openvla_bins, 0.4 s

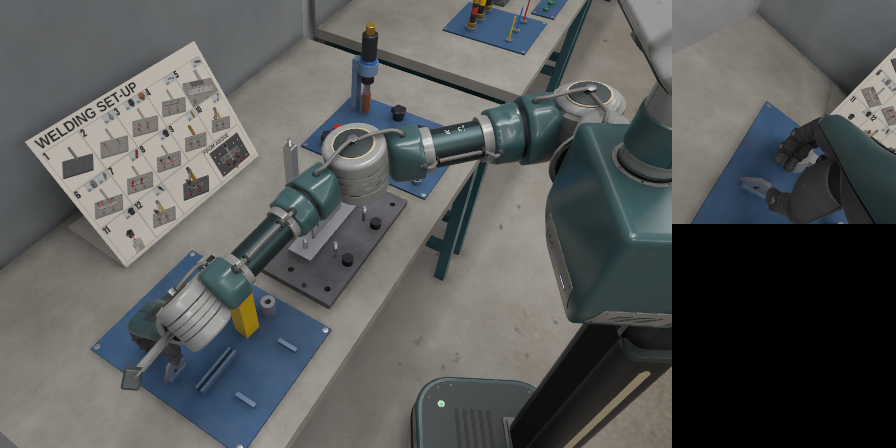R -281 211 844, -1 65 76, -84 -41 34, 26, tips 15 27 125, 23 67 126, 6 67 126, -10 40 66, -21 39 60. Base. Camera 860, 1 -65 -76

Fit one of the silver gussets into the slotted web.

128 134 134 126 129 127 69 128 128 128 128 128 128 128 128 128 128 128 128 128 128 128 128 128 128
